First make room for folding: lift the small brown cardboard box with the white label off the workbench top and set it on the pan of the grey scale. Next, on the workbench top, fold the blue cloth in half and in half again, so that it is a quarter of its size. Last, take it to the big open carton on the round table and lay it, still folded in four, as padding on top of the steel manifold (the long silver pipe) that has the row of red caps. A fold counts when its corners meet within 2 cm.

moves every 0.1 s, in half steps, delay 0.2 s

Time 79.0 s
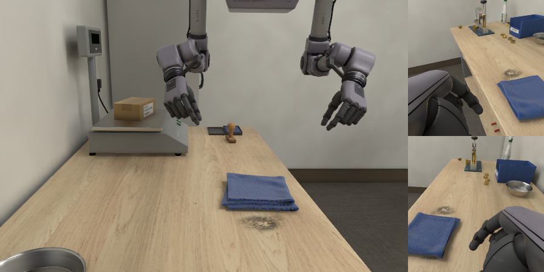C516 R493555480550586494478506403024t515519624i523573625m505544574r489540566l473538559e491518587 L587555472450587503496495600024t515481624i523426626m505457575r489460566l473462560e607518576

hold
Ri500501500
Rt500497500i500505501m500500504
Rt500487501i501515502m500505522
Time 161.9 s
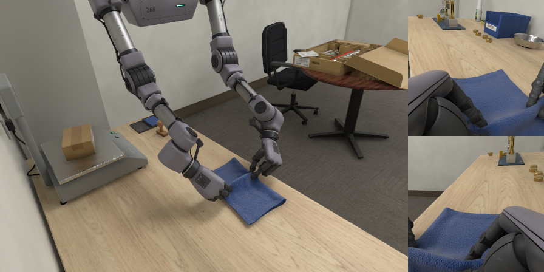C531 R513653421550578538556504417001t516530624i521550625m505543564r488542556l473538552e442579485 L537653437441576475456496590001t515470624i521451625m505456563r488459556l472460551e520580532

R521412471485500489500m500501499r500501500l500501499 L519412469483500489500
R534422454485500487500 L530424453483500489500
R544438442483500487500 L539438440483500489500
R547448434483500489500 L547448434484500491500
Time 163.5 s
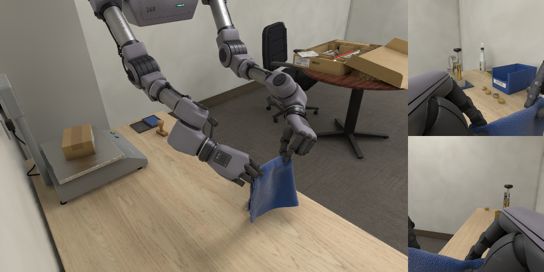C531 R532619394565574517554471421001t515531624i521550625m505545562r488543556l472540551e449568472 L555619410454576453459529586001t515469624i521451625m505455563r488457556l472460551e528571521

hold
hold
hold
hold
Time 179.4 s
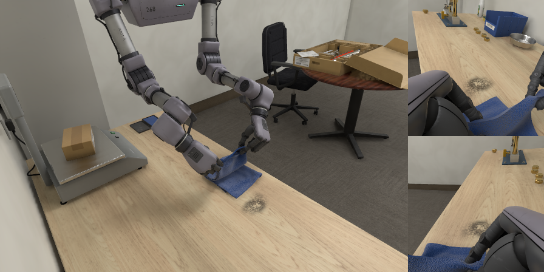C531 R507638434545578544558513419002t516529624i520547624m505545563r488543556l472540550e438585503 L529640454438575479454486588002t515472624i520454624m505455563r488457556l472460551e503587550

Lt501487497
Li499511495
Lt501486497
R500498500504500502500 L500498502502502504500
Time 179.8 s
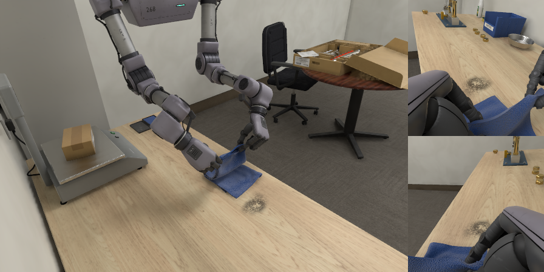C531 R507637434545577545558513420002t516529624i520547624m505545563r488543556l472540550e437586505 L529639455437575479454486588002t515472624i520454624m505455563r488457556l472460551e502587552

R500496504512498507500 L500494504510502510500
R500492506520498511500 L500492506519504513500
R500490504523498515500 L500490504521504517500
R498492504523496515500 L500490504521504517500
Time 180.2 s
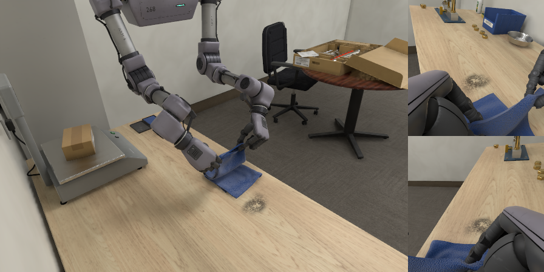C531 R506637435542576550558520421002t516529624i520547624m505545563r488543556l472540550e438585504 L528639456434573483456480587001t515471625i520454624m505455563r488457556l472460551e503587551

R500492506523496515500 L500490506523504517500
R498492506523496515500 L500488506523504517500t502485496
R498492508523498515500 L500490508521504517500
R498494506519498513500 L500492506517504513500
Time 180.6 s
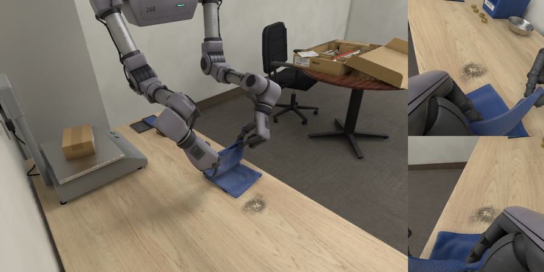C531 R506635437533571562556538427001t515529624i520546624m505545563r488543556l472540550e441583498 L528636457425566496461462584001t514472625i520455624m505455563r488457556l472460551e508586547

R500496502510498508500
hold
hold
hold
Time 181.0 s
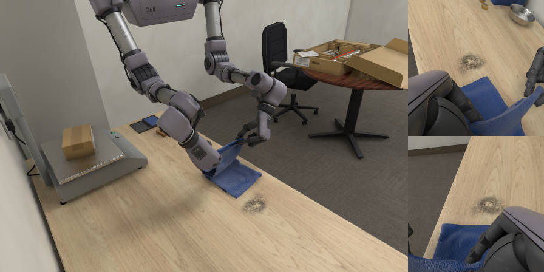C531 R506633438528566570554549432001t515529624i520546624m505545563r488543556l472540550e444581494 L528635458421561503466452581001t514472625i520455624m505455563r488457556l472460551e512585544

hold
hold
hold
R500468496502500498500 L505468488502502500500
R502436490 L513438475502504500500
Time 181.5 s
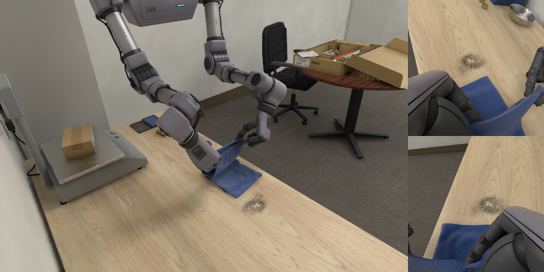C531 R506633438528566570554549432001t515529624i520546624m505545563r488543556l472540550e444581494 L528635458421561503466452581001t514472625i520455624m505455563r488457556l472460551e512585544

R505420484502500496500 L519420467500506500500
R507420484 L517420469
R509422482502500496500 L517422471500504500500
R511422478500500496500 L517422469500502498500
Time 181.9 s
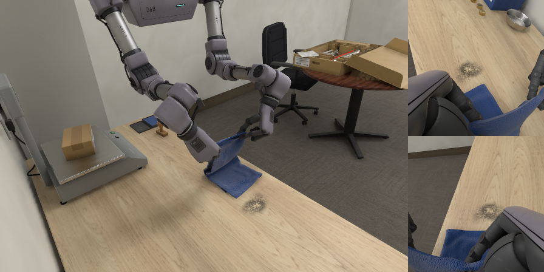C531 R506623436529565570555549432001t515529624i520546624m505545563r488543556l472540550e444581493 L530625455421561505468451581001t514472625i520455624m505455563r488457556l472460551e514583539

R513424473498500496500 L519422467500500496500
R515426473498500498500 L519422467498498496500
R519428469496500498500 L521424467498498496500
R519428469496502498500 L521424469498496494500
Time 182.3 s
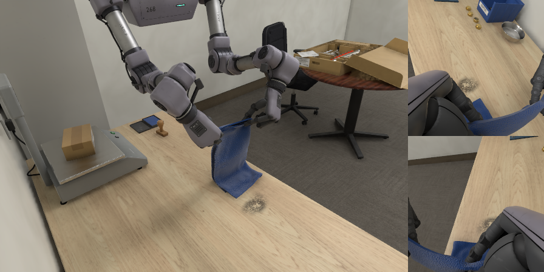C531 R508607432531565570556547432001t515529624i520546624m505545563r488543556l472540550e447578488 L533609448422562506468452582001t514472625i520455624m505455563r488457556l472460551e517580531

R519428467496502498500 L521424467498496494500
R519428467496502498500 L519424467496496494500
R519428467496502496500 L521424467496496496500
R517432471496502496500 L517428471496496496500
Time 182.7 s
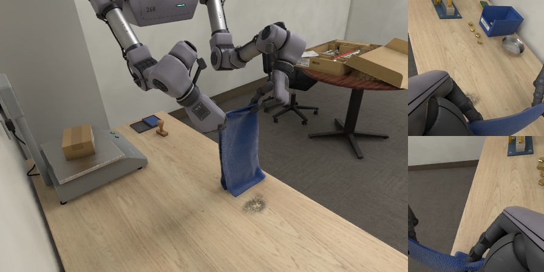C531 R512593426532567567555545430001t515529624i520546624m505545563r488543556l472540550e451573482 L537593442424565503464455582001t514472625i520455624m505455563r488457556l472460551e519575524

R511456482 L511452480
hold
hold
R498500500 L500502502
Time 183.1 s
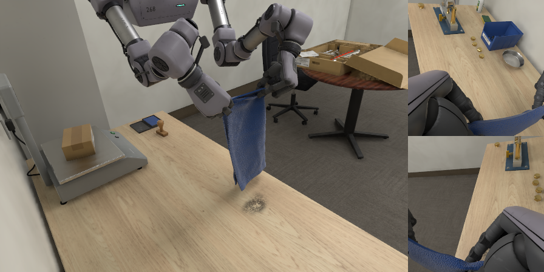C531 R515579420534568565555541428001t515529624i520546624m505545563r488543556l472540550e454567476 L541579435426568499460458582001t514472625i520455624m505455563r488457556l472460551e522569517

hold
R500500500
hold
hold
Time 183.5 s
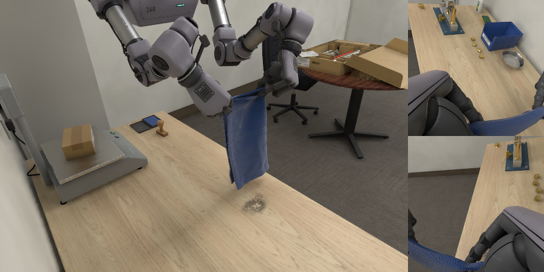C531 R515579420534568565555542428001t515529624i520546624m505545563r488543556l472540550e454567475 L541579436426567499461458582001t514472625i520455624m505455563r488457556l472460551e523569517

hold
hold
hold
hold
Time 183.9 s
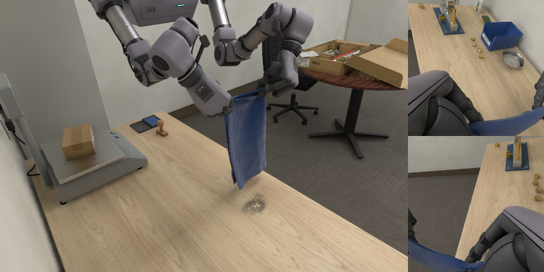C531 R515580420534568565555542428001t515529624i520546624m505545563r488543556l472540550e454567475 L541579436426567499461458582001t514472625i520455624m505455563r488457556l472460551e523569517

hold
hold
hold
hold
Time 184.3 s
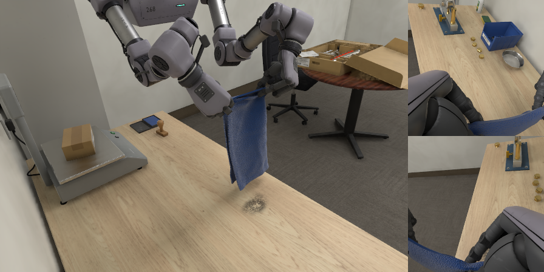C531 R515580420534568565555542428001t515529624i520546624m505545563r488543556l472540550e454567475 L541579436426567499461458582001t514472625i520455624m505455563r488457556l472460551e523569517

hold
hold
hold
hold
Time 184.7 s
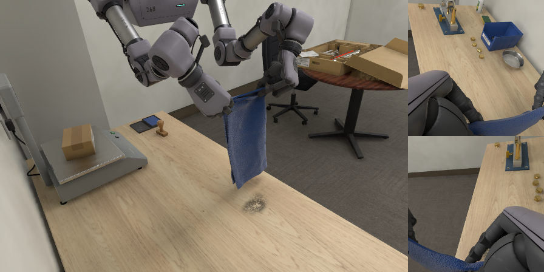C531 R515580420534568565555542428001t515529624i520546624m505545563r488543556l472540550e454567475 L541579436426567499461458582001t514472625i520455624m505455563r488457556l472460551e523569517

hold
hold
hold
hold
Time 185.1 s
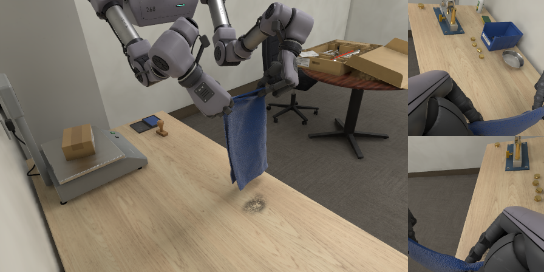C531 R515580420534568565555542428001t515529624i520546624m505545563r488543556l472540550e454567475 L541579436426567499461458582001t514472625i520455624m505455563r488457556l472460551e523569517

hold
hold
hold
hold
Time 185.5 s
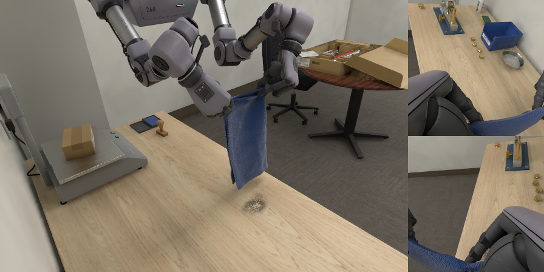C531 R515580420534568565555542428001t515529624i520546624m505545563r488543556l472540550e454567475 L541579436426567499461458582001t514472625i520455624m505455563r488457556l472460551e523569517

hold
hold
hold
hold
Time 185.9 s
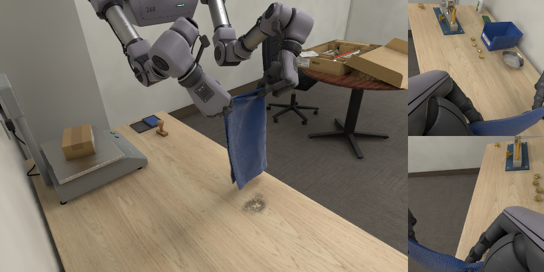C531 R515580420534568565555542428001t515529624i520546624m505545563r488543556l472540550e454567475 L541579436426567499461458582001t514472625i520455624m505455563r488457556l472460551e523569517

hold
hold
hold
R497512480 L497514482500498498500
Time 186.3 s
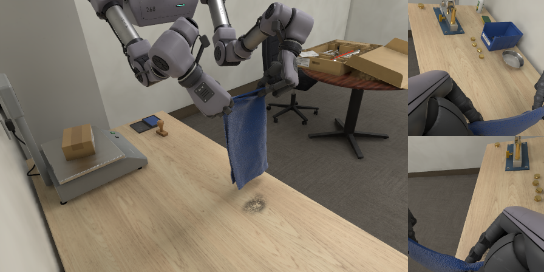C531 R515580420534568565555542428001t515529624i520546624m505545563r488543556l472540550e454567475 L541579436426567499461458582001t514472625i520455624m505455563r488457556l472460551e523569517

R492528464 L494528464
R486540465500500502500 L489540466502500500500
R485546483502500502500 L487548483502502502500
R484548507504500504500 L482550507504502502500
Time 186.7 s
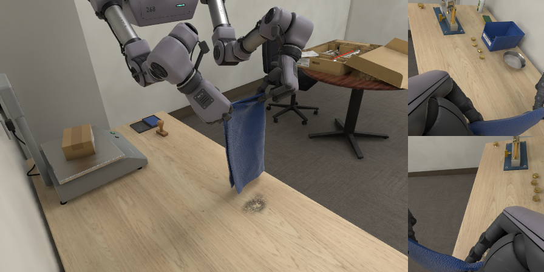C531 R514583415534568565555542428001t515529624i520546624m505545563r488543556l472540550e453567473 L540583431426568499460458581001t514472625i520455624m505455563r488457556l472460551e522568516

R481546523504500504500 L479546523504502504500
R479542531504500502500 L479542531502502504500
R477542535504498502500 L479542535502504506500
R478540537504498502500 L477542535502504506500
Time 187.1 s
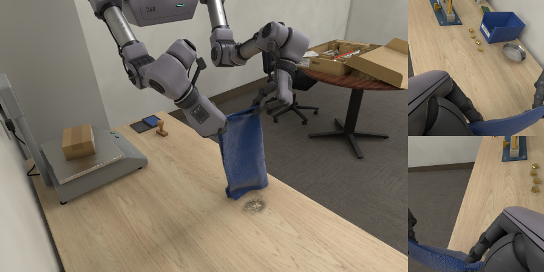C531 R511593417532567567554545429001t515529624i520546624m505545563r488543556l472540550e450569473 L536593433425566502462455581001t514472625i520455624m505455563r488457556l472460551e519570517

R477540535504498502500 L477540535502504506500
R479542535 L480540537502504506500
R479542535502498500500 L480544537500504506500
R483542535504498500500 L483544535500504504500
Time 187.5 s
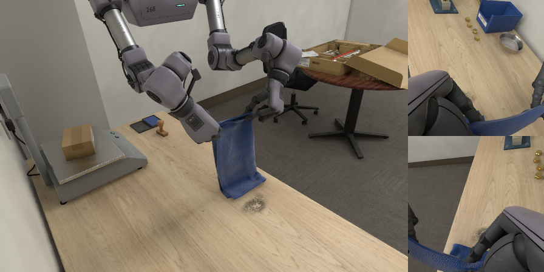C531 R506601425531565569555547431001t515529624i520546624m505545563r488543556l472540550e446575480 L532601440423563505466453581001t514472625i520455624m505455563r488457556l472460551e516575523

R483544533 L483544533500504504500
R487548529502498502500 L485546531500504504500
R491552526 L487550529
R497554520 L493552524
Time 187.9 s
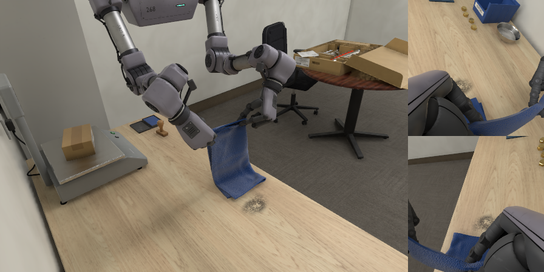C531 R502610431530564571555549432001t515529624i520546624m505545563r488543556l472540550e442579487 L528610447421560507470451582001t514472625i520455624m505455563r488457556l472460551e513579530

R499556514 L495554522502498500500
R506556506 L501556516502496498500
R510556498498502500500 L506554506500494496500
R516554491496504500500 L510558500500494494500
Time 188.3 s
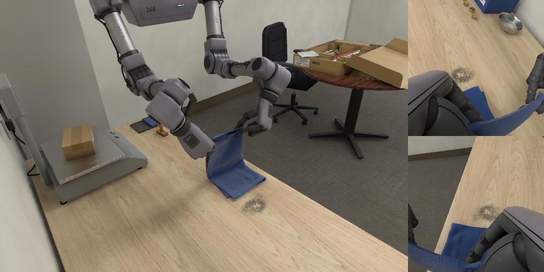C531 R502621435529564571556549433001t515529624i520546624m505545563r488543556l472540550e441581491 L526621452420560507470450582001t514472625i520455624m505455563r488457556l472460551e512582536

R516548489496506500500 L512552497500494492500
R512530491 L508532498
L504512500
hold
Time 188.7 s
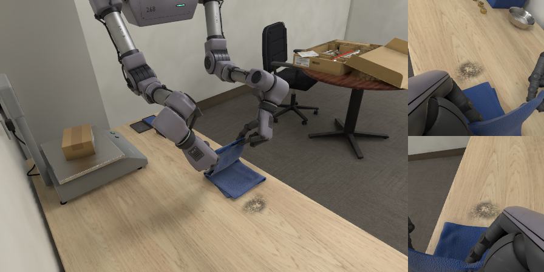C531 R505632434531565570554548431001t515529624i520546624m505545563r488543556l472540550e442581490 L529632452423563504465452580001t514472625i520455624m505455563r488457556l472460551e512583538

R500500500498500500500
hold
hold
hold
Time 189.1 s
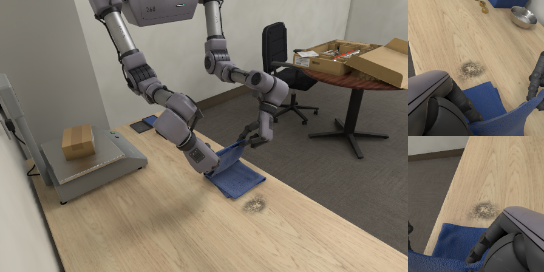C531 R505632433531565569554548430001t515529624i520546624m505545563r488543556l472540550e442580490 L529633452423563504465452580001t514472625i520455624m505455563r488457556l472460551e512583538

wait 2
R500472496 L502472492
R500444492502500500500 L503444486500502502500
R501428488 L505428482500504504500
R502428490504498500500 L503430484
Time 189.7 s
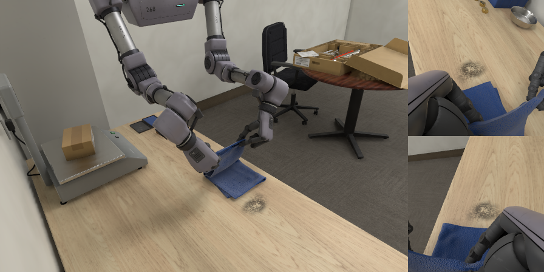C531 R505631433531565569554548430001t515529624i520546624m505545563r488543556l472540550e442581490 L529631452423563504465452580001t514472625i520455624m505455563r488457556l472460551e512583537

R500430492 L503428484
R500430490 L503430484500502502500
R502430490502498500500 L505430484
R504430490 L505430484500502502500
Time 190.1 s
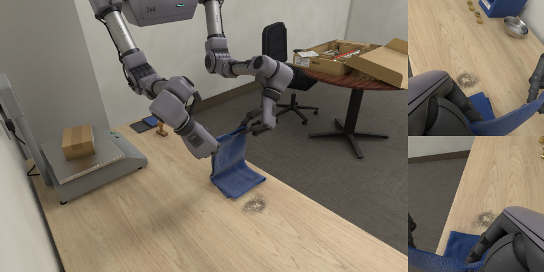C531 R505616431531564570554549431001t515529624i520546624m505545563r488543556l472540550e443579488 L529616449422562505467452581001t514472625i520455624m505455563r488457556l472460551e513581533

R501430488504498500500 L505428484
R501430488 L505430486500502504500
R503430488502498498500 L505430486
R504430490 L505432486
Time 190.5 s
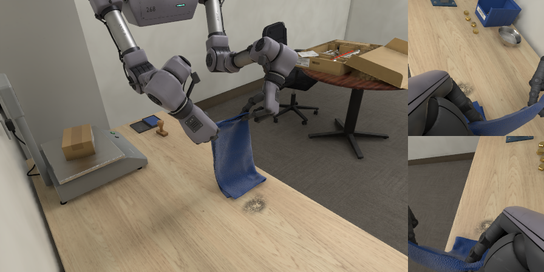C531 R505602429530564571554549432001t515529624i520546624m505545563r488543556l472540550e445577485 L530602446421562506468451581001t514472625i520455624m505455563r488457556l472460551e514578528

R503432488 L505430484
R501436488502500498500 L505434484
R502458492 L504458490
R500484498
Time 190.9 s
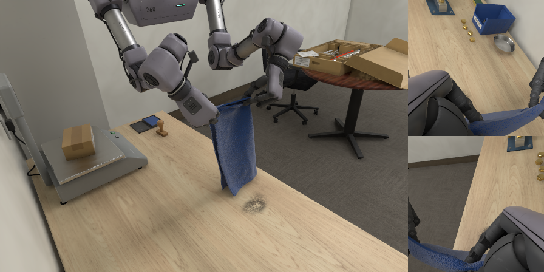C531 R506587427530563571555549433001t515529624i520546624m505545563r488543556l472540550e448573479 L531587443421560506469451581001t514472625i520455624m505455563r488457556l472460551e517574522

hold
L500500502500500502500
hold
hold
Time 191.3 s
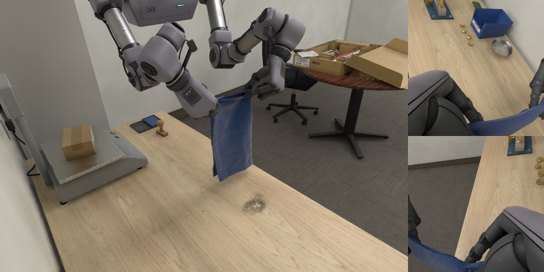C531 R506582426531562572556549433001t515529624i520546624m505545563r488543556l472540550e448572477 L532582441421560506469451581001t514472625i520455624m505455563r488457556l472460551e518572520

hold
hold
hold
hold
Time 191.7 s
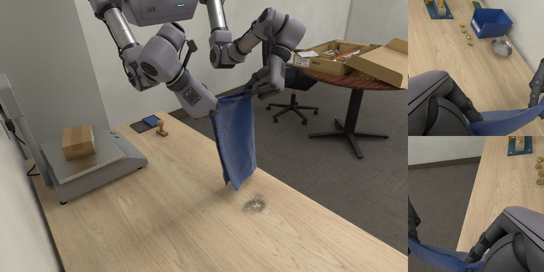C531 R506582426531562572556549433001t515529624i520546624m505545563r488543556l472540550e448572477 L532582441420560506469451581001t514472625i520455624m505455563r488457556l472460551e518572520

hold
hold
hold
hold
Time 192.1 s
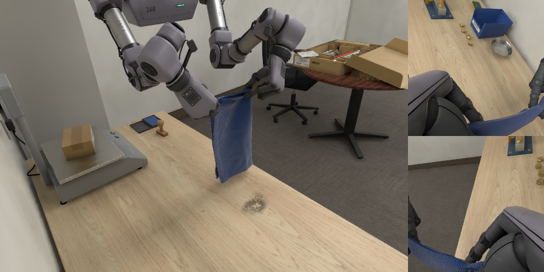C531 R506582426531562572556549433001t515529624i520546624m505545563r488543556l472540550e448572477 L532582441420560506469451581001t514472625i520455624m505455563r488457556l472460551e518572520

hold
hold
hold
hold
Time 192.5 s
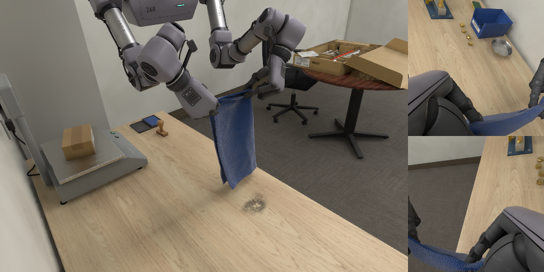C531 R506582426531562572556549433001t515529624i520546624m505545563r488543556l472540550e448572477 L532582441420560506469451581001t514472625i520455624m505455563r488457556l472460551e518572520

hold
hold
hold
hold
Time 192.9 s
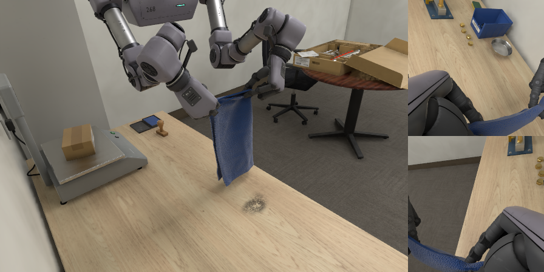C531 R506582426531562572556549433001t515529624i520546624m505545563r488543556l472540550e448572477 L532582441420560506469451581001t514472625i520455624m505455563r488457556l472460551e518572520

hold
hold
hold
hold
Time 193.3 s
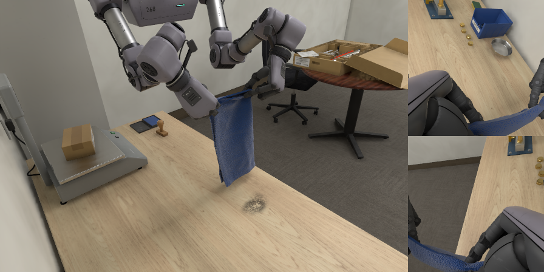C531 R506582426531562572556549433001t515529624i520546624m505545563r488543556l472540550e448572477 L532582441420560506469451581001t514472625i520455624m505455563r488457556l472460551e518572520

hold
hold
hold
hold
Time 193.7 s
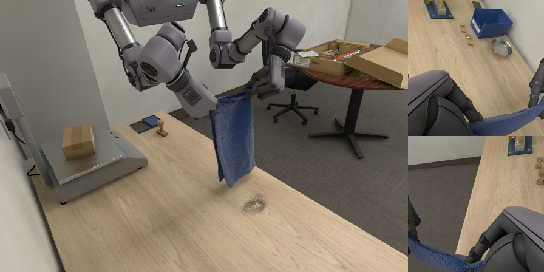C531 R506582426531562572556549433001t515529624i520546624m505545563r488543556l472540550e448572477 L532582441420560506469451581001t514472625i520455624m505455563r488457556l472460551e518572520

hold
hold
hold
hold
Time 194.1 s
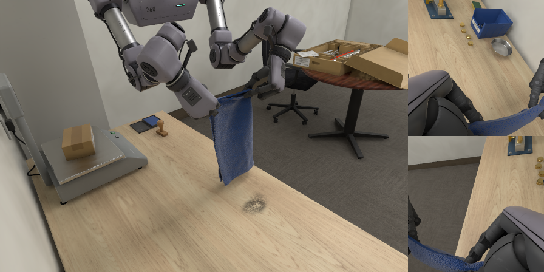C531 R506582426531562572556549433001t515529624i520546624m505545563r488543556l472540550e448572477 L532582441420560506469451581001t514472625i520455624m505455563r488457556l472460551e518572520

hold
hold
hold
hold
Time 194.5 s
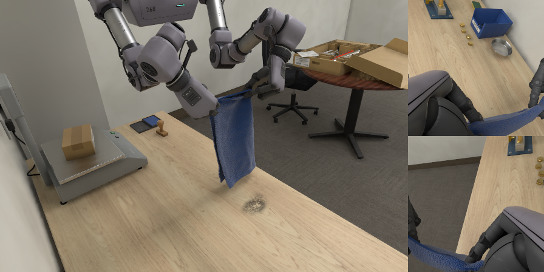C531 R506582426531562572556549433001t515529624i520546624m505545563r488543556l472540550e448572477 L532582441420560506469451581001t514472625i520455624m505455563r488457556l472460551e518572520

hold
hold
hold
hold
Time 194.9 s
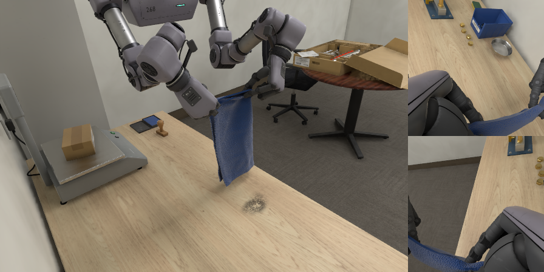C531 R506582426531562572556549433001t515529624i520546624m505545563r488543556l472540550e448572477 L532582441420560506469451581001t514472625i520455624m505455563r488457556l472460551e518572520

hold
hold
hold
hold
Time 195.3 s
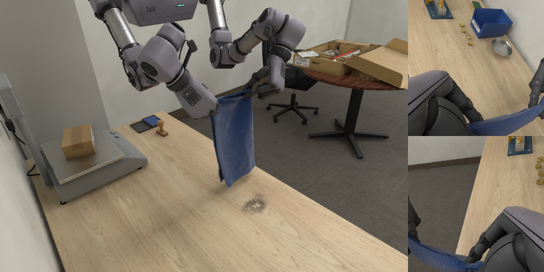C531 R506582426531562572556549433001t515529624i520546624m505545563r488543556l472540550e448572477 L532582441420560506469451581001t514472625i520455624m505455563r488457556l472460551e518572520

R508520490496500500500 L507520488498498494500
R515540477490500498500 L515538475494498490500
R521546467486502497500 L521546465489496486500
R522540463482502493500 L522540461487496487500
